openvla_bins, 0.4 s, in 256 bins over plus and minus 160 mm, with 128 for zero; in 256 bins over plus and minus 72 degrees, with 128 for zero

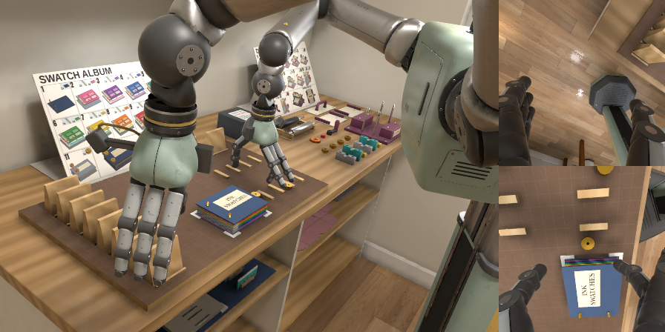R 11 11 1170, -14 89 43, 81 36 -47, 91, tips 0 -58 145, 23 101 131, 0 50 146, -23 102 129. L -113 86 581, -14 89 43, 16 -41 90, 126, tips 0 76 145, 23 -74 147, 0 -74 147, -23 -74 147. Base. Camera 610, 14 -89 -43

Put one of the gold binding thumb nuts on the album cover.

131 136 133 139 57 94 125 128 136 128 128 128 128 128 117 128 128 128 128 128 128 128 128 128 128 255 128 128 128 128 128 128 128 128 128 128 128 128 128 128 128
